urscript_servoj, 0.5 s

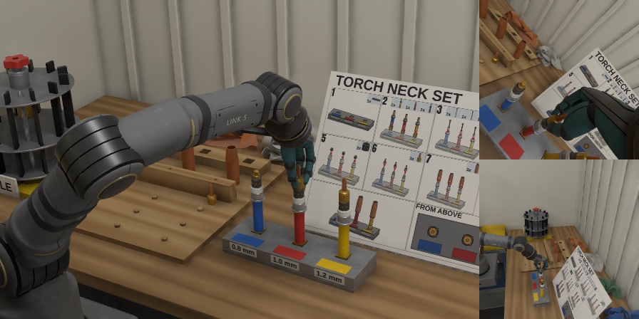R joints -76 -42 -93 98 -31 47 -19, 452 -243 155, -2 -1 -100, 100 5 -2, 11, tips 12 27 104, 17 51 105, 4 49 105. Torso joints 470. Base. Camera -610 -789 792, 76 47 -45, 51 -86 -5
servoj([-1.3233, -0.7279, -1.6290, 1.7154, -0.5431, 0.8206, -0.3381])
rq_move(222)
set_thumb([0.012, 0.027, 0.104])
set_index([0.017, 0.051, 0.105])
set_middle([0.004, 0.049, 0.105])
set_torso([0.470])
set_base([0.000, 0.000, 0.0000])

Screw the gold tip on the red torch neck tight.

servoj([-1.9195, -0.2868, -2.1908, 1.7582, -0.9184, 1.0063, 1.3895])
rq_move(255)
set_thumb([0.014, 0.037, 0.101])
set_index([0.017, 0.046, 0.103])
set_middle([0.004, 0.046, 0.103])
set_base([0.000, 0.000, -0.0001])
